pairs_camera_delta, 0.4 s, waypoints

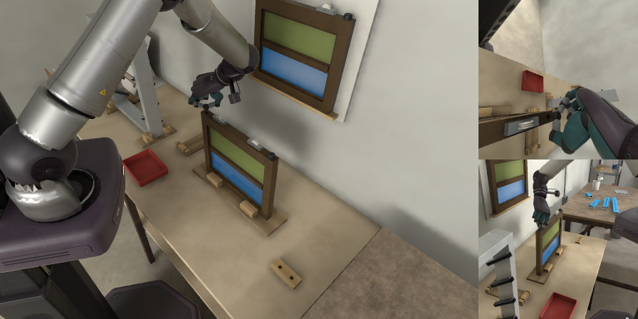R -107 -171 986, -4 40 92, -100 0 -5, 6, tips 18 32 106, 19 61 108, 6 45 62, -10 43 56, -22 42 51. Camera 845, 0 -73 -68

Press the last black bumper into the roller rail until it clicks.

position x=+0 y=+9 z=+8 rotation rx=-0.8 ry=+0.3 rz=-0.3 grip=-6 thumb thumb_x=+1 thumb_y=+13 thumb_z=-6 index index_x=+2 index_y=-14 index_z=-9 middle middle_x=+0 middle_y=+0 middle_z=+0 ring ring_x=+0 ring_y=+0 ring_z=+0 little little_x=+0 little_y=+0 little_z=+0
